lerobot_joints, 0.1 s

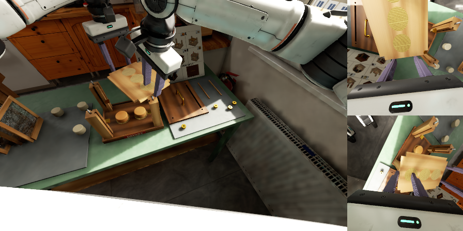R joints 96 3 -80 83 85 -86 122, 473 113 259, 20 23 -95, 62 72 31, 44. L joints 102 28 -97 51 -81 96 -108, 608 274 240, 0 0 -100, -76 65 0, 61. Torso joints 404. Base. Head 6 53. Camera 144 8 545, 60 6 -80, 10 -99 0
{"right_j1.pos": 96.2, "right_j2.pos": 2.5, "right_j3.pos": -79.8, "right_j4.pos": 83.3, "right_j5.pos": 85.2, "right_j6.pos": -85.9, "right_j7.pos": 121.8, "right_grip.pos": 34, "left_j1.pos": 101.9, "left_j2.pos": 28.4, "left_j3.pos": -96.5, "left_j4.pos": 51.2, "left_j5.pos": -81.0, "left_j6.pos": 96.1, "left_j7.pos": -107.7, "left_grip.pos": 48, "t1.pos": 404.1, "forward.pos": 0.0, "left.pos": 0.0, "turn_left.pos": 0.0, "pan.pos": 5.7, "tilt.pos": 52.7}

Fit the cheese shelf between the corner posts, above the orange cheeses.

{"right_j1.pos": 96.0, "right_j2.pos": 2.9, "right_j3.pos": -79.7, "right_j4.pos": 83.9, "right_j5.pos": 84.0, "right_j6.pos": -84.2, "right_j7.pos": 122.3, "right_grip.pos": 33, "left_j1.pos": 101.9, "left_j2.pos": 28.1, "left_j3.pos": -96.2, "left_j4.pos": 51.4, "left_j5.pos": -80.0, "left_j6.pos": 96.6, "left_j7.pos": -107.4, "left_grip.pos": 48, "t1.pos": 404.1, "forward.pos": 0.0, "left.pos": 0.0, "turn_left.pos": 6.8, "pan.pos": 5.7, "tilt.pos": 52.7}
